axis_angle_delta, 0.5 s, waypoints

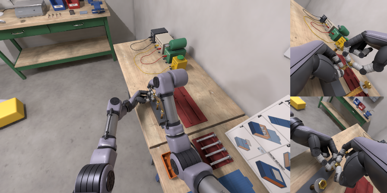R 661 -194 898, 0 0 -100, 94 34 0, 2, tips 14 34 108, 22 57 110, 5 45 62, -12 42 56, -28 40 51. L 661 -181 871, -24 -96 -16, -97 25 0, 3, tips 15 -39 123, 21 -57 125, 5 -57 125, -12 -42 59, -27 -38 54. Base. Head -16 52. Camera 233 -19 1457, 60 -17 -78, -27 -96 0

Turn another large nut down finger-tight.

right position: -0.3 -0.2 -0.2; rotation: -0.06 0.00 -1.00 7.4; gripper: 0.0; thumb: 0.5 1.9 -1.1; index: -0.2 -2.1 -1.6; middle: 0.0 0.0 0.0; ring: 0.0 0.1 0.0; little: 0.0 -0.1 0.1
left position: -0.2 -0.3 0.0; rotation: -0.83 0.28 -0.48 0.2; gripper: 0.0; thumb: 0.1 -0.6 -0.2; index: 0.0 0.6 -0.2; middle: 0.0 0.2 -0.1; ring: 0.0 0.0 0.0; little: 0.0 0.0 0.0
base: 0.0 0.0 0.0
